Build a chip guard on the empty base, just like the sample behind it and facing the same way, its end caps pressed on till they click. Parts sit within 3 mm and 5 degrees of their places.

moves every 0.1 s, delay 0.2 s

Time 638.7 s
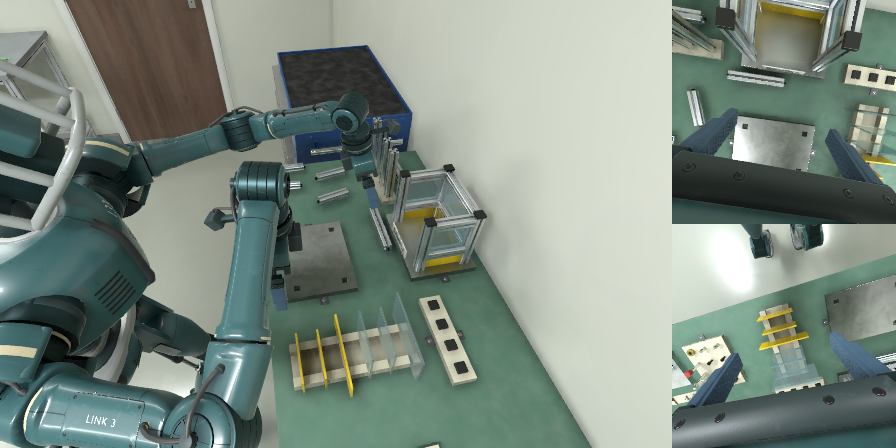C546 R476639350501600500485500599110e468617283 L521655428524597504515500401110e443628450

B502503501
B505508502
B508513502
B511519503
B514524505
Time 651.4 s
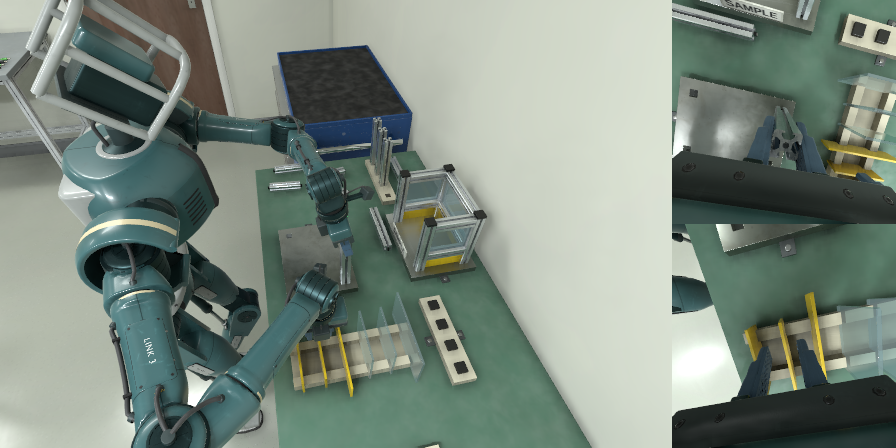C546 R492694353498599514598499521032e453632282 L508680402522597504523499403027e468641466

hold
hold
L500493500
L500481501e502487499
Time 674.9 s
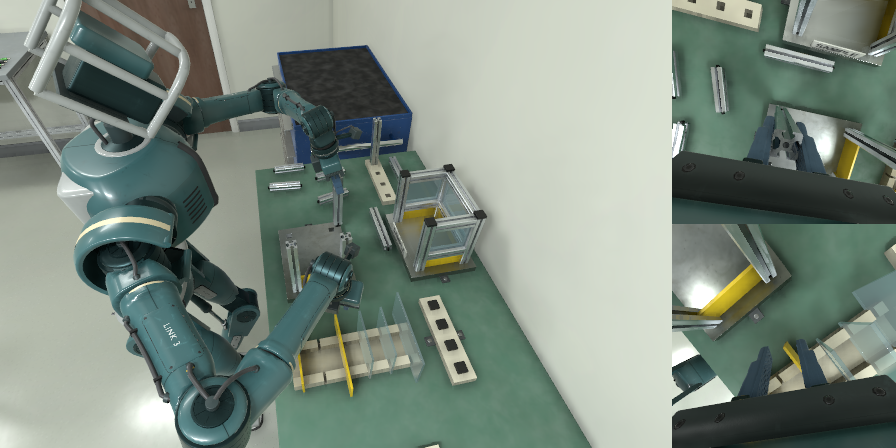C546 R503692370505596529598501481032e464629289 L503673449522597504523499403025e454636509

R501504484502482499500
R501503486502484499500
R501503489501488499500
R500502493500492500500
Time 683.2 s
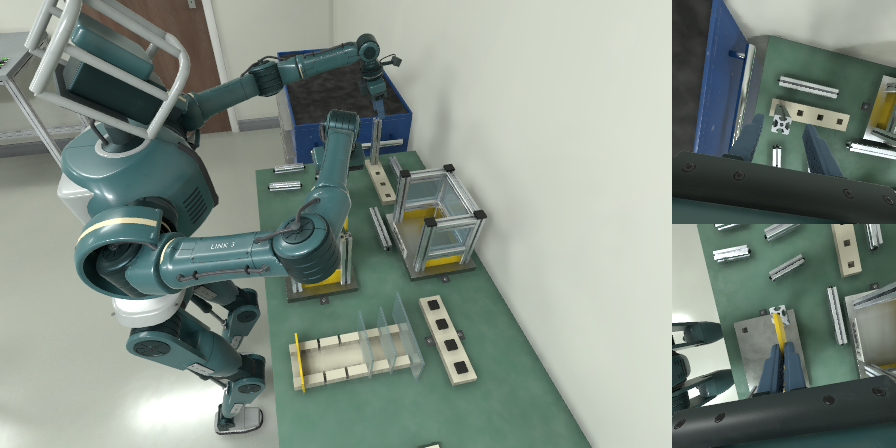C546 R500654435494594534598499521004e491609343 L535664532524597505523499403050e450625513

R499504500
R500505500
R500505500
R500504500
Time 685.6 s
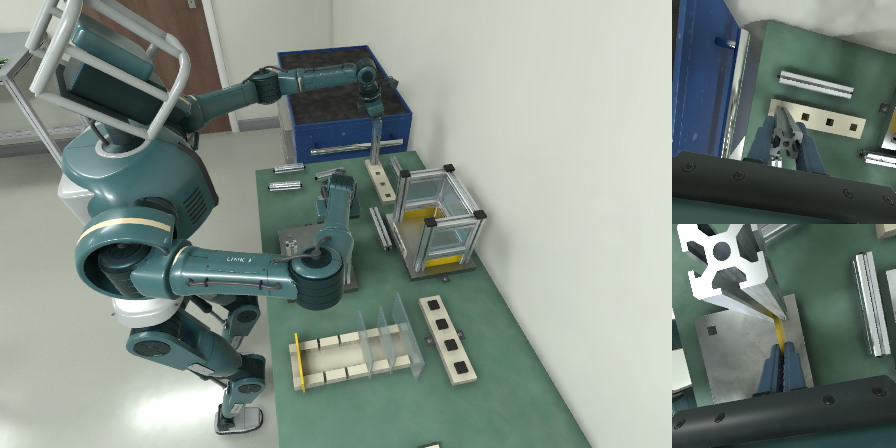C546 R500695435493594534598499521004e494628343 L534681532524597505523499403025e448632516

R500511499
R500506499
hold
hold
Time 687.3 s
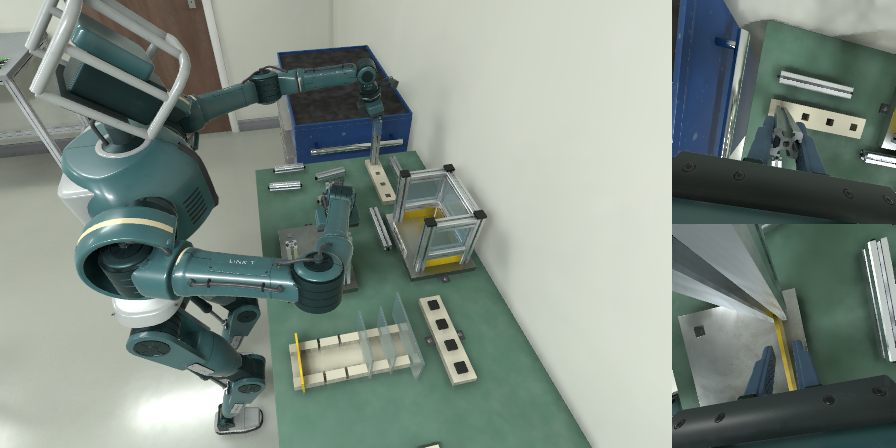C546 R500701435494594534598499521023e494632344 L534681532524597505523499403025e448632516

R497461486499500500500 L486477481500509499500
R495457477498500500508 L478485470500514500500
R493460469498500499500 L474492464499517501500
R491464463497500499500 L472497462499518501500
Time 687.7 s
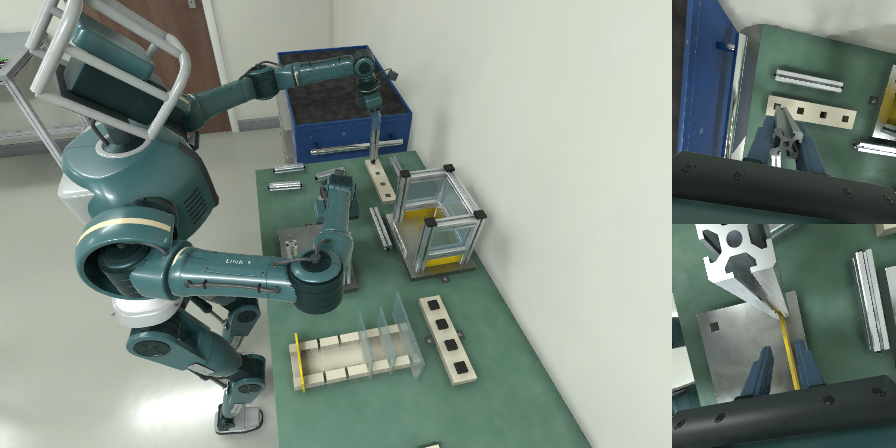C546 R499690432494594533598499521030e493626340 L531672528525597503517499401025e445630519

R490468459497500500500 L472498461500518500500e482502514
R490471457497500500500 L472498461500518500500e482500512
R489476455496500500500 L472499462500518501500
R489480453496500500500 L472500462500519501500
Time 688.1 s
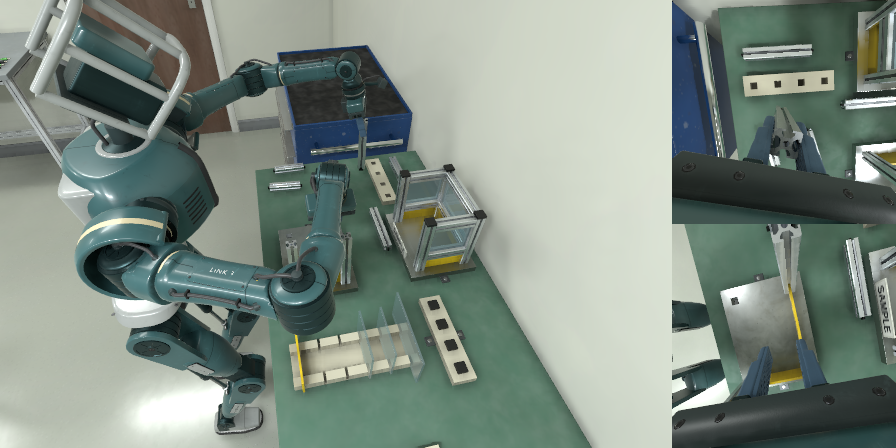C546 R496674416495595530598498521032e489618325 L520670512525597496490499400025e435631526

R488484452496500500500 L473500462500519501500
R488491451496500500500 L472500461499518501500
R488505452496500500500e471505462 L472501461499518500500
R489520455496499500500 L472501462500518500500
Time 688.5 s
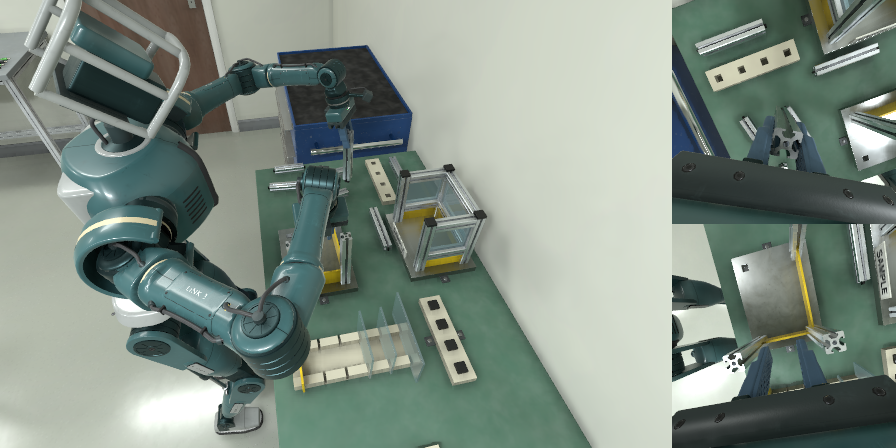C546 R491664396496597525598498520032e480614308 L508669495522597490463499407025e430632530

R490529458496499500500 L473500462500518501500e502498499
R490534460497500500500 L473500461500519501500
R490535461497500499500 L472500462500519500500
R490534461497500499500 L472501462500518500500
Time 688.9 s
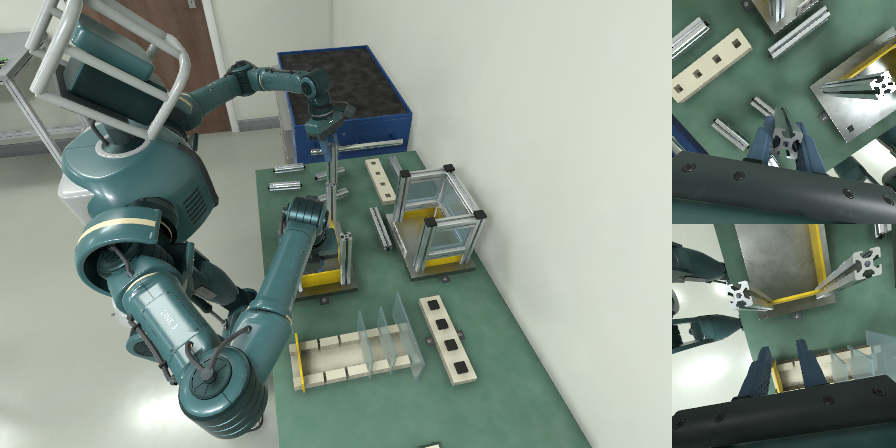C546 R486671376497598520598499521032e467619293 L496669477518597484439498421025e429633530

R490534462497500500500 L473501462500518501500
R491532464497500500500 L472502462500518501500
R493525472 L472502463500518500500
R495516482498500499500 L472501463499518500500
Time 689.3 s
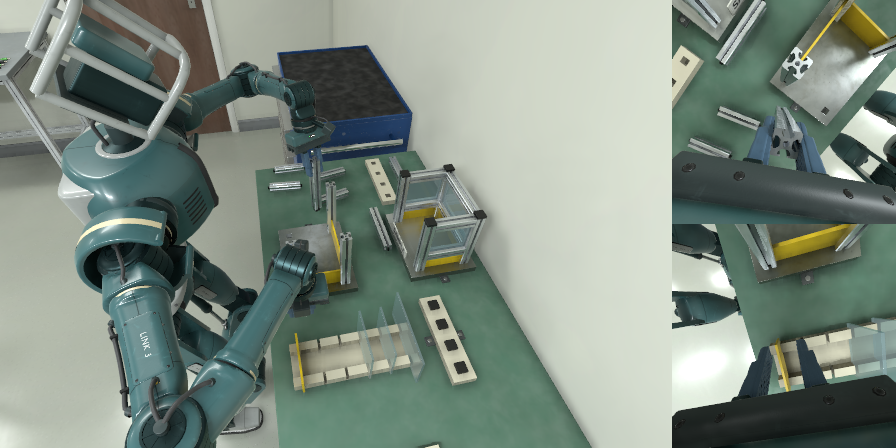C546 R482687359498599516598499521032e452627282 L484670460513597479419498441025e433634528

R498507491 L473501463499518501500
L476502467500516501500e519498485
L482504476500512500500
L488503485500507500500
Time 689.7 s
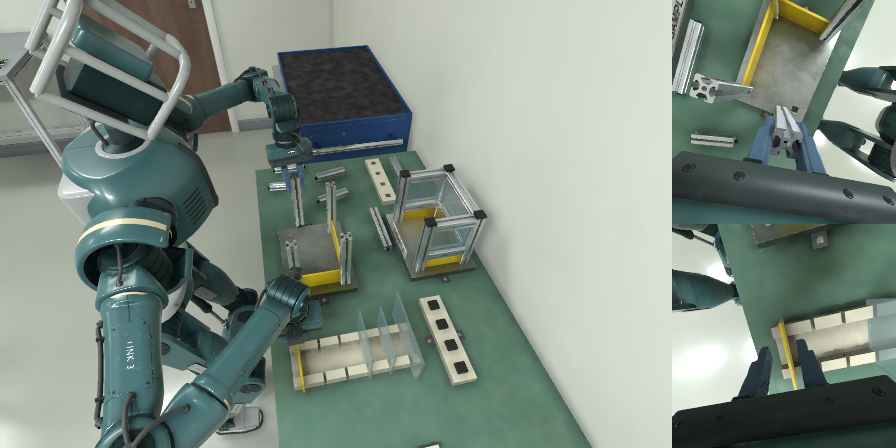C546 R480694350499599514598498521032e444630278 L472670443507597476406498465025e441635522

L494502493500503500500
hold
hold
hold
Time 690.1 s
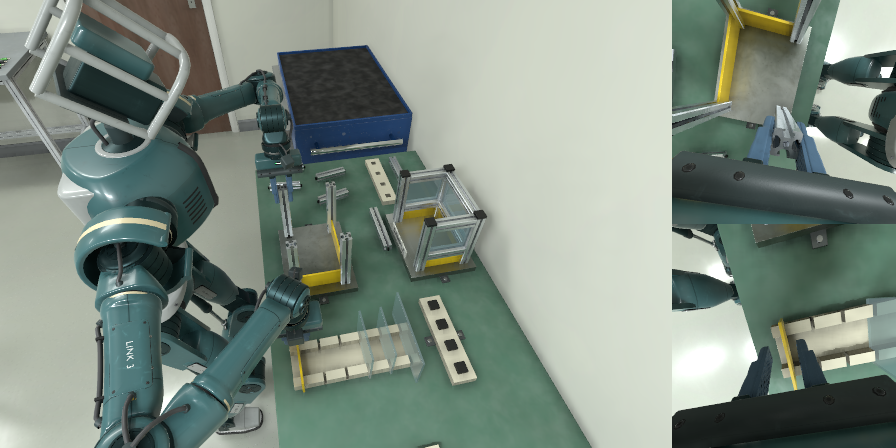C546 R480694350499599514598498521032e444630278 L466672435504597476403498477025e445634518

L500500502
L499501504
L499502504
L499502504
L499503504
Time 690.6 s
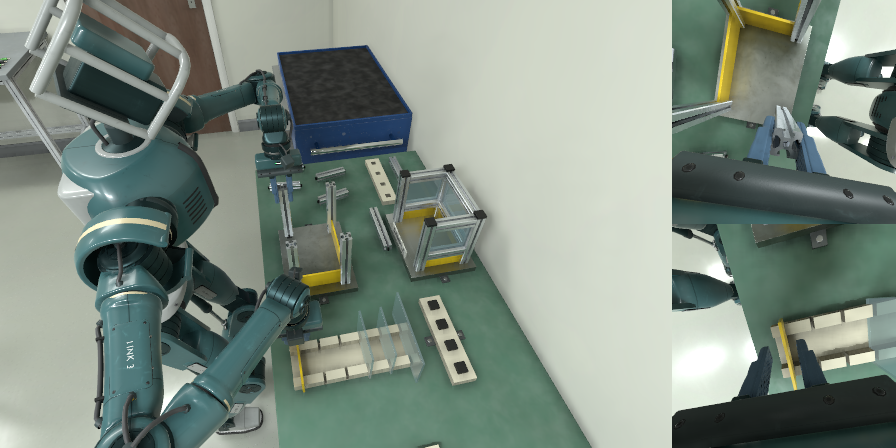C546 R480694350499599514598498521032e444630278 L466672436504597476403498477025e444635519

L499503504
L499502505
L499502505
L499503503
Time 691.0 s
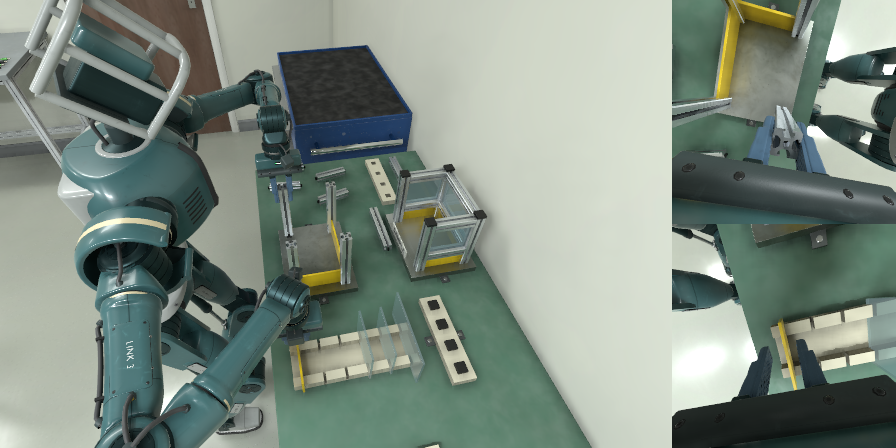C546 R480694350499599514598498521032e444630278 L466673438504597476403498477025e443636520

L499504503
L499504502
L500504501
L500504500
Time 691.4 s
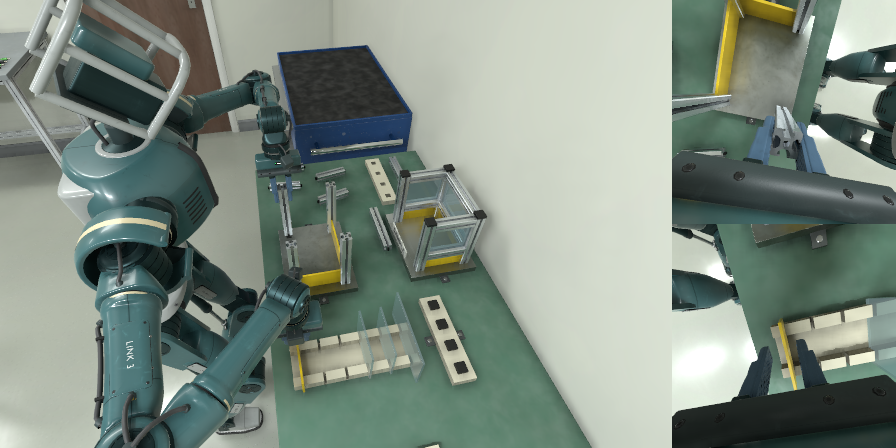C546 R480694350499599514598498521032e444630278 L465675439504597476403498477025e441636522

L500504500
L499505500
L499505500
L500505500
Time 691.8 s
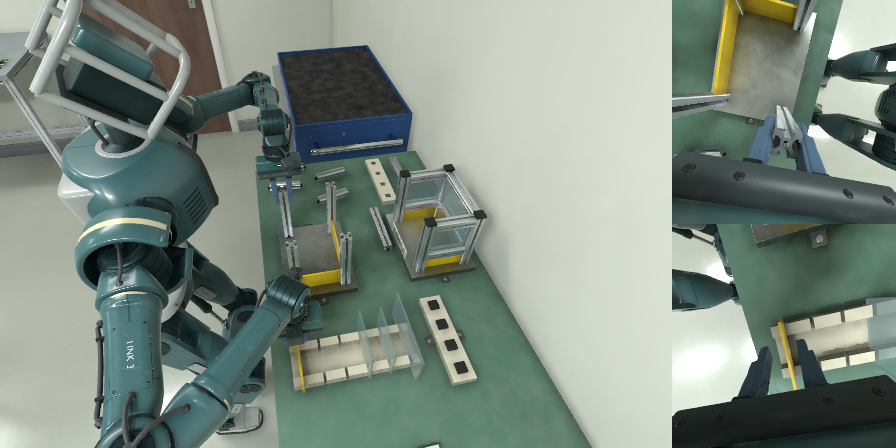C546 R480694350499599514598498521032e444630278 L465677440504597476403498477025e440638522

L500504500
L500503500
hold
hold
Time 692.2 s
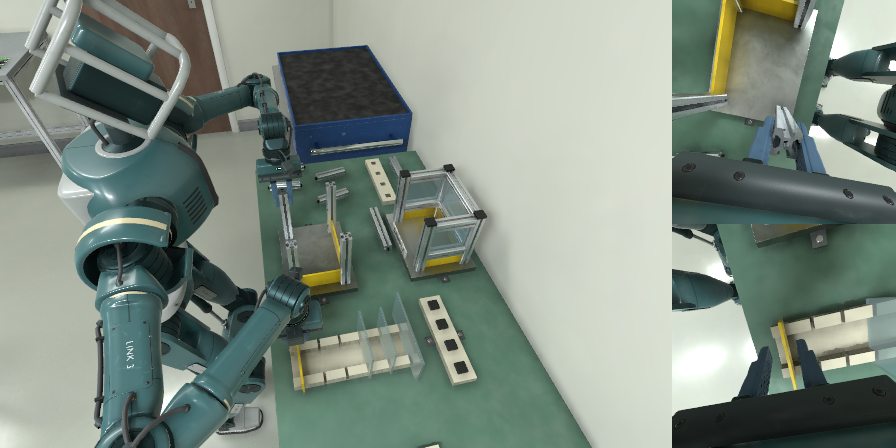C546 R480694350499599514598498521032e444630278 L465679440504597476403498477025e440639522

L500500500
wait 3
R500508500 L500500500500500500518
R500516500
R499519500
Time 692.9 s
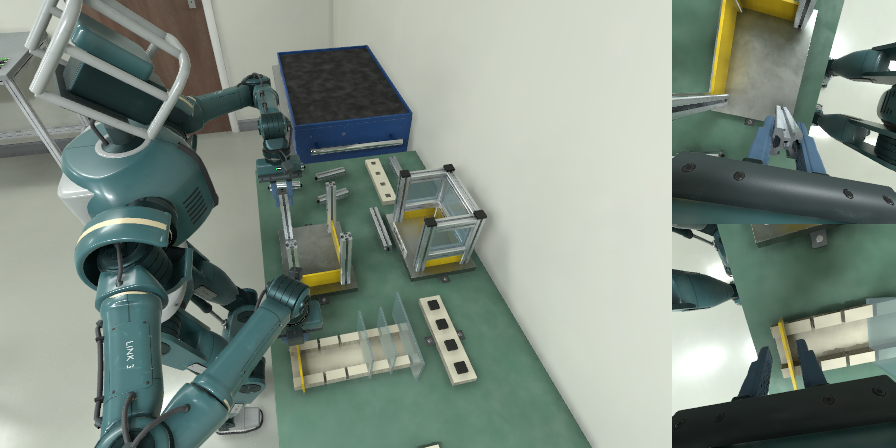C546 R480695350499599514598498521032e444630278 L465679440504597476403498477025e440639522

R499518500
R500515500
R500512500
R500507499
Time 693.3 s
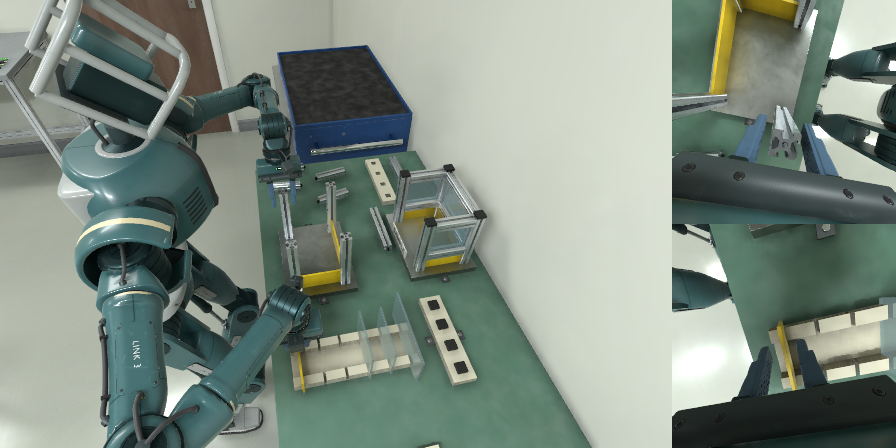C546 R480703350499599514598498521032e445631278 L465679440504597476403498477043e440639522

hold
R500500500
R500500500500500500468
hold
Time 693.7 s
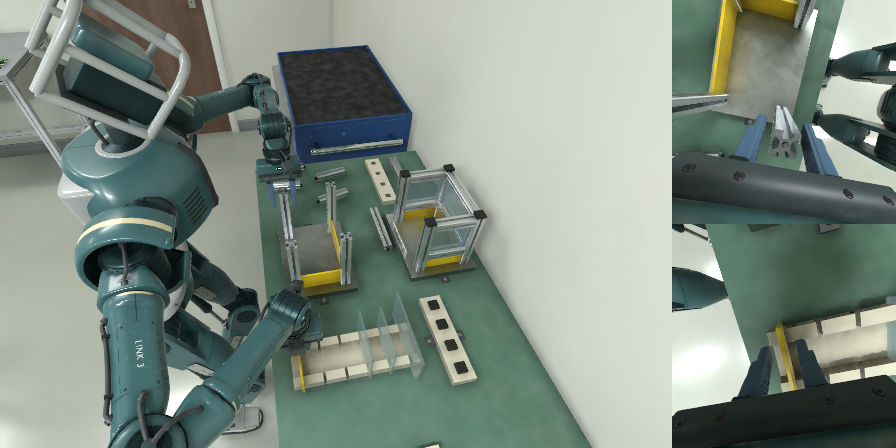C546 R480705350499599514598498521032e446631279 L465679440504597476403498477043e440639522

R500500500
hold
hold
hold
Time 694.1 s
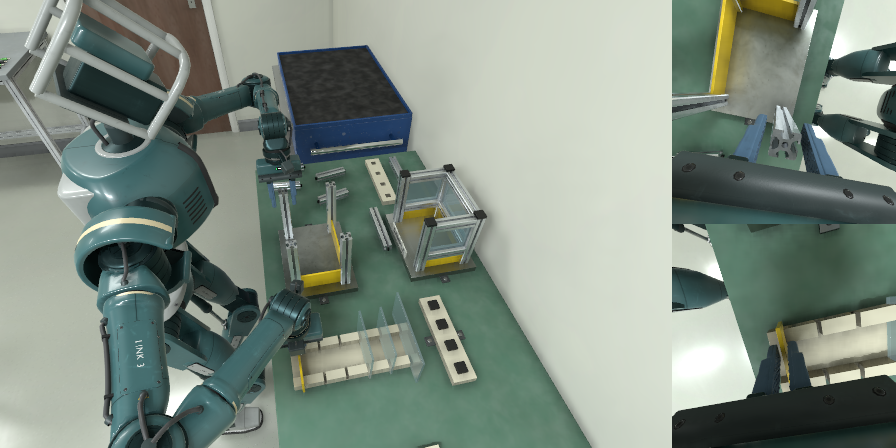C546 R480705350499599514598498521007e446631279 L465679440504597476403498477043e440639522

hold
hold
R500487500 L500487500
R500472502 L499473501
R500463508500497500500 L498462505501498501500
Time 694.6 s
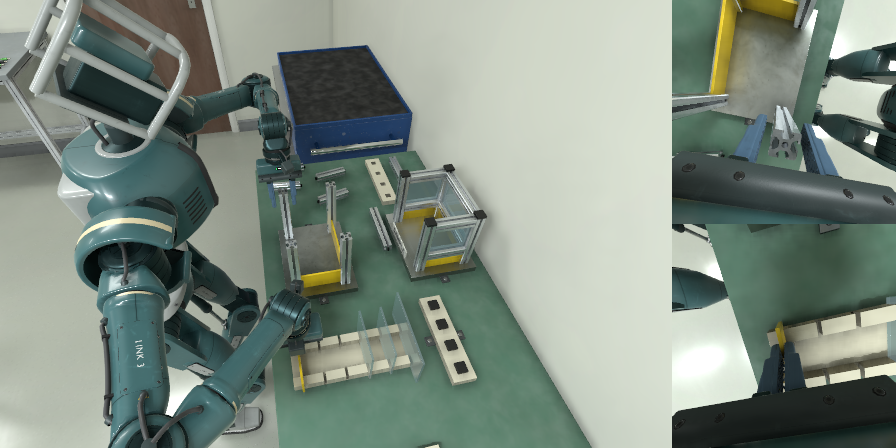C546 R480705350499599514598499521004e446631279 L465679440504597476403498477043e440639522

R500458515500493501500 L497458512501494501500
R499456522500489501500 L495471524501489501500
R498456527500486500500e528484515 L493489535501484502500
R498456530500485500500 L492497540502481503500
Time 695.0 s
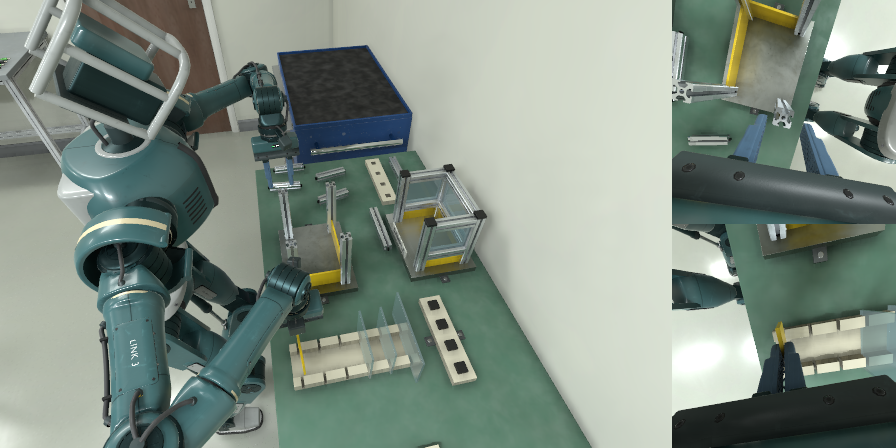C546 R480688354498599514596499528004e447629279 L464662443505597476404498471043e440631523

R499456530500486501500 L491498540502481503500
R499457530500486501500 L491498540502482503500
R499458530500485500500 L491497540502482503500
R498465532500485500500 L491497540502481503500
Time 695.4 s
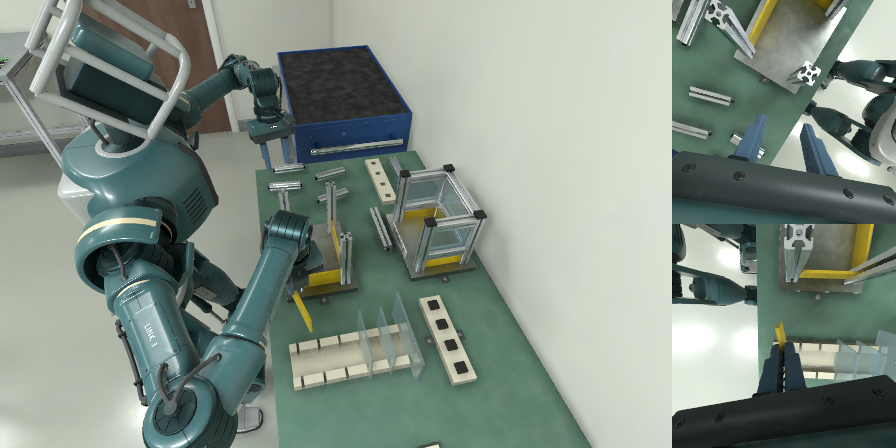C546 R479668367494599512588499548004e460621287 L460660461506598481416495446043e425629532

R498474534500484500500e526478532 L491498540502481503500
R499486536500483500500e525482534 L491498540503482502500
R498496536501482500500e524490535 L491497540503482502500
R498500537501482500500e523493537 L492497540502481503500
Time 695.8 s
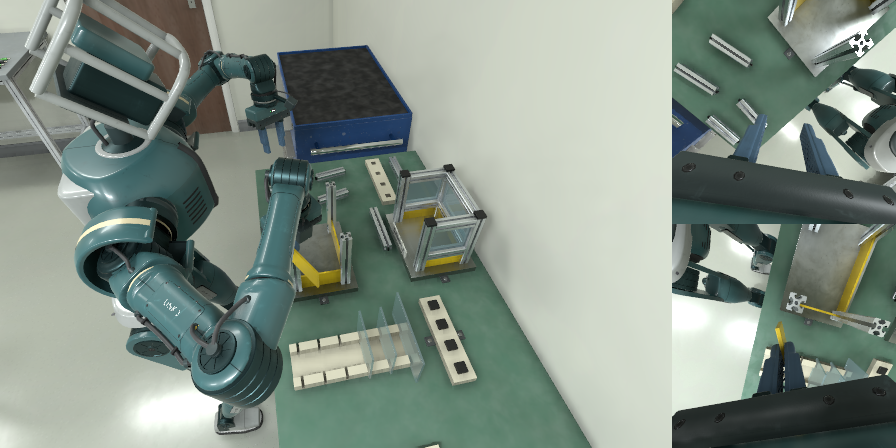C546 R478654382492599510573499568004e473611300 L456659479507599485435493424043e407629538

R498500537500482500500e521494539 L492498539502482503500
R498500537500482500500e518494540 L491498540502482503500
R498500537500482500500 L491497540502481502500
R498501537501482500500 L490497539502481502500
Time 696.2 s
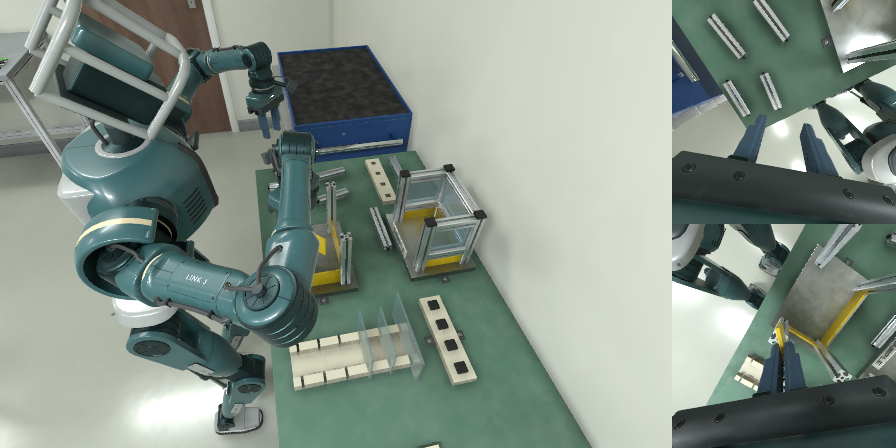C546 R477654398489599507551500586004e483607317 L452658496506599491459494409043e392628540

R498501537501482500500 L490497539503482503500
R499500537500482500500 L491497540503482503500
R499500537500482499500 L491497540502481503500
R498500537501482499500 L491497540502481503500
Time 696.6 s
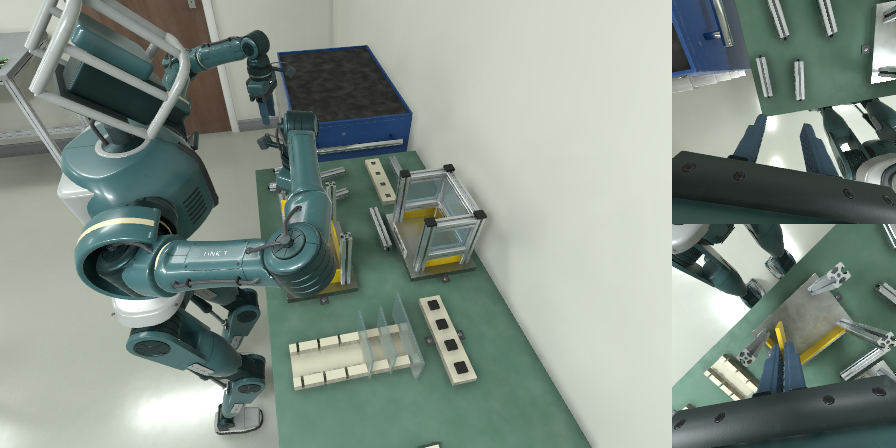C546 R476654415487599504526500597004e489607336 L448656514504600496487496401043e380627539

R498500536501482500500 L491497537502483502500
R498500536500482500500e497498542 L493498531502486502500
R498500535500483500500 L495499523502489501500
R499500528500486499500 L497499513
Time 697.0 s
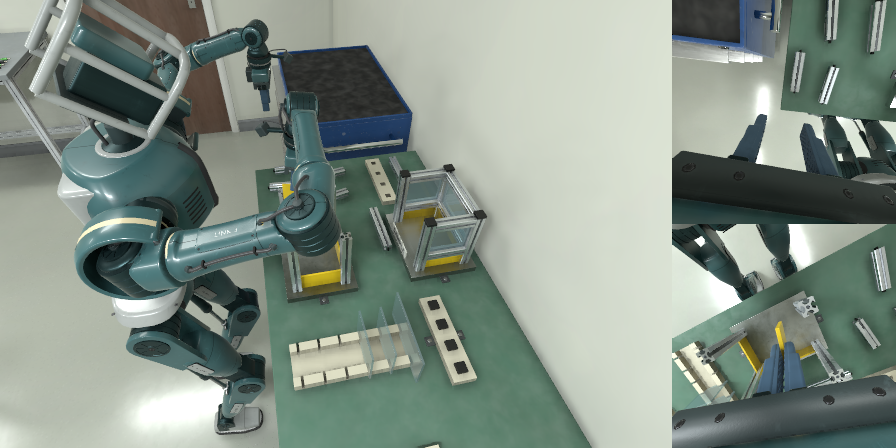C546 R475654431486599500498500600004e491608354 L443655531501600499514498401043e374627538

R500500519501491499500
R500500510501495500500
hold
L500500499500499500500
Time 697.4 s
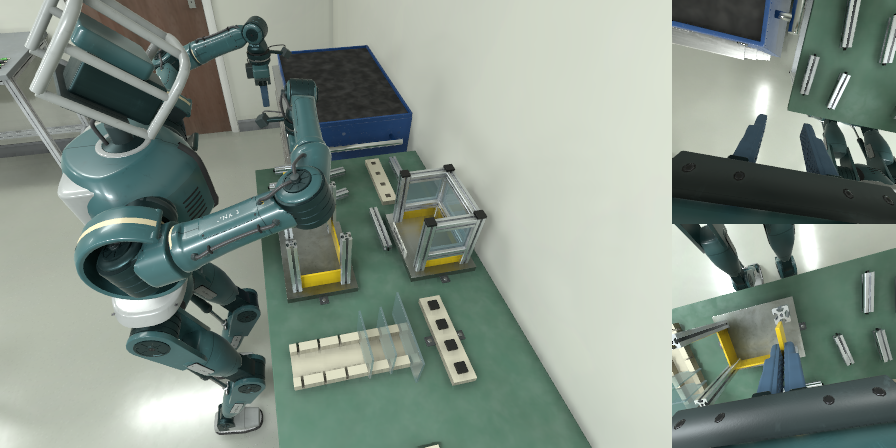C546 R474654442487599497479500598004e489607368 L442655535500600500521500402043e373627538

hold
L500500500
hold
R500502500
R499504500500501500500
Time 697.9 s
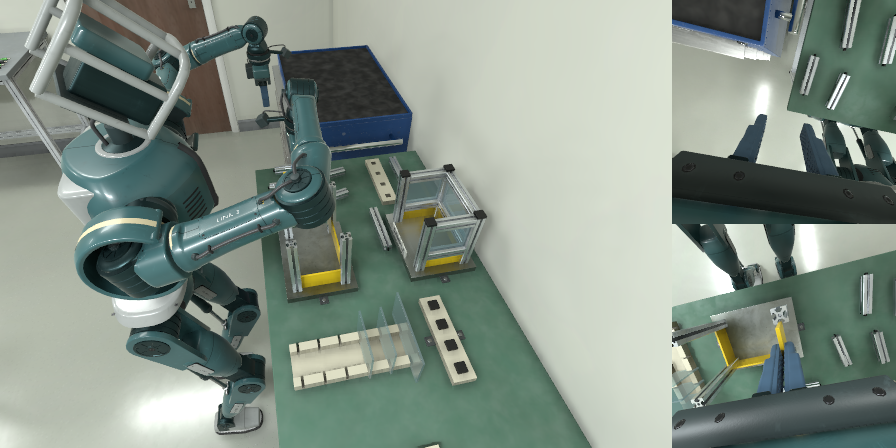C546 R474654442487599497479500598004e488608369 L442655535500600500522500402043e373627538

R499505500
R500504500
R500504500
R500504500
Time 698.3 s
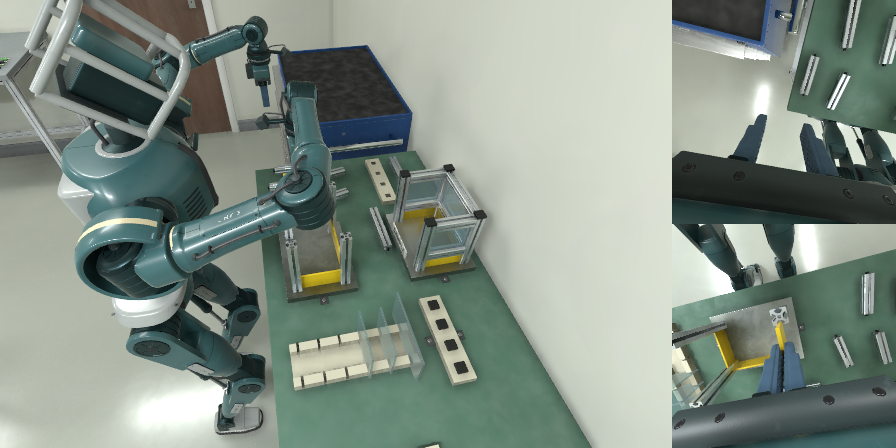C546 R474655442487599497479500598004e489608369 L442655535500600500522500402043e373627538

R500504500
R500504500
R500505500
R500504500
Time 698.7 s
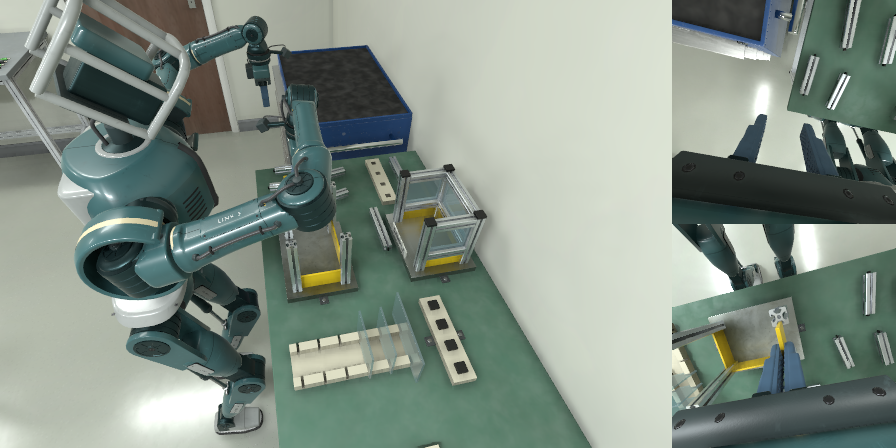C546 R474657442487599498480500598004e489609369 L442655535500600500522500402043e373627538

R500502500
R500501500
hold
hold
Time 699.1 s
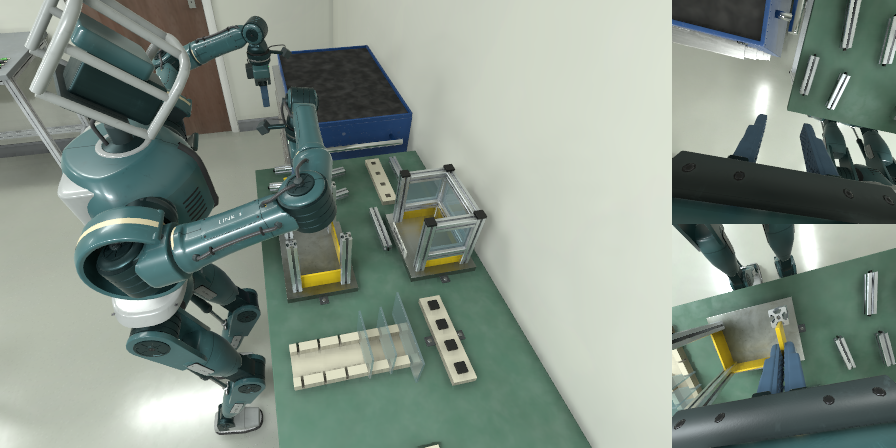C546 R474659442487599498480500598004e489610369 L442655535500600500522500402043e373627538

R500509500
R500519500
R500525499
R500527499
R500528500
